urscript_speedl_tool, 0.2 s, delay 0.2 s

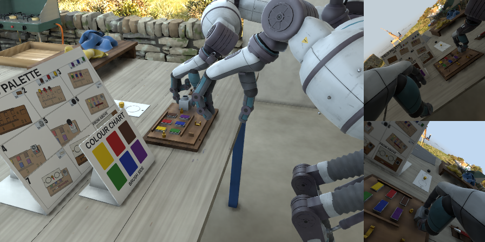R 10 488 1058, 0 100 0, -92 0 39, 18, tips 23 31 153, 23 82 155, 9 56 79. L 102 348 686, 1 100 0, 93 -1 -38, 59, tips 21 -18 153, 30 -98 155, 6 -98 155. Base. Camera 540, 0 48 88, 100 1 0

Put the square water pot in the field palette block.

speedl(in_tool([0.000, 0.000, 0.011, 0.00, 0.00, 0.00]), a=5) # right
rq_move(248) # right
set_thumb([0.000, 0.000, 0.000]) # right
set_index([0.000, 0.000, 0.000]) # right
set_middle([0.000, 0.000, 0.000]) # right
speedl(in_tool([0.000, 0.000, 0.000, 0.00, 0.00, 0.00]), a=5) # left
rq_move(127) # left
set_thumb([0.000, 0.000, 0.000]) # left
set_index([0.000, 0.000, 0.000]) # left
set_middle([0.000, 0.000, 0.000]) # left
set_base([0.000, 0.000, 0.00])
